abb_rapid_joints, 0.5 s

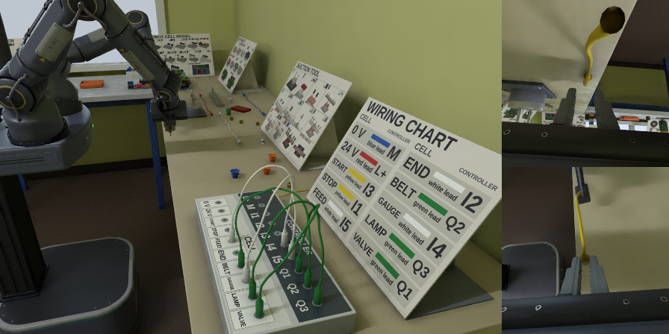R joints 14 41 12 108 22 35 -113, 445 -83 866, 0 64 -76, 100 -1 0, 11. L joints 5 67 28 100 -87 96 -14, 447 220 816, 2 76 -64, -100 3 0, 25. Torso joints 506. Base. Camera 398 -1304 1267, 24 87 -42, 96 -26 0
T_ROB_R: MoveAbsJ [13.6,41.2,11.8,108.0,21.9,34.7,-112.5], vmax, fine, tool0;
T_ROB_R: g_MoveTo 10.6;
T_ROB_L: MoveAbsJ [5.1,67.5,27.6,99.6,-86.9,96.2,-13.8], vmax, fine, tool0;
T_ROB_L: g_MoveTo 25.1;
Set_torso [506.3];
Set_base [0.0,0.0,0.0];

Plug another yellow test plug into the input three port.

T_ROB_R: g_MoveTo 0.0;
T_ROB_L: MoveAbsJ [5.1,69.5,26.2,99.3,-88.4,94.9,-12.8], vmax, fine, tool0;
T_ROB_L: g_MoveTo 23.6;
Set_base [0.0,0.1,0.0];
